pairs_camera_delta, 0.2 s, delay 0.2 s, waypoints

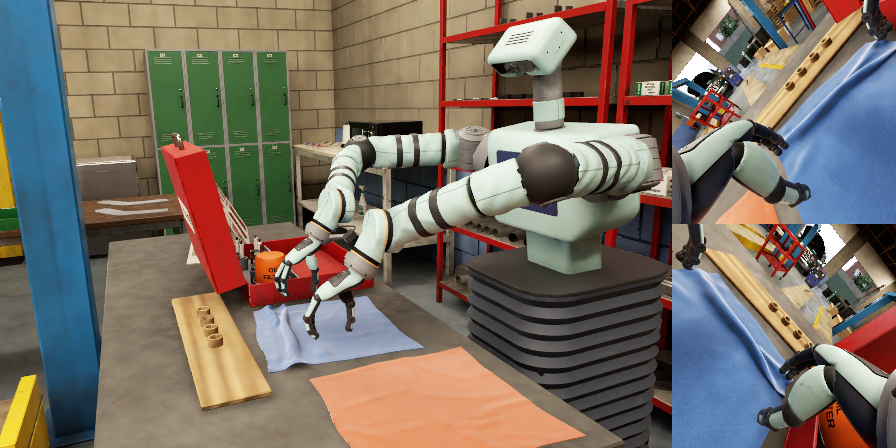R -79 144 1165, 2 98 22, -92 11 -37, 51, tips 13 8 105, 18 71 105, 4 72 105. L -7 190 968, 3 97 22, 95 -9 29, 52, tips 13 -8 105, 18 -73 106, 4 -73 105. Base. Camera 448, -3 -97 -22

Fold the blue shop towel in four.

R: position x=+17 y=+15 z=+12 rotation rx=+0.1 ry=+3.1 rz=+0.3 grip=+1 thumb thumb_x=+0 thumb_y=-2 thumb_z=+0 index index_x=+0 index_y=+1 index_z=+0 middle middle_x=+0 middle_y=+0 middle_z=+0 | L: position x=+12 y=+15 z=+8 rotation rx=+0.1 ry=+0.9 rz=+0.0 grip=+1 thumb thumb_x=+0 thumb_y=+2 thumb_z=+0 index index_x=+0 index_y=+0 index_z=+0 middle middle_x=+0 middle_y=+1 middle_z=+0 | base forward=-1 left=+1 turn_left=+0.0
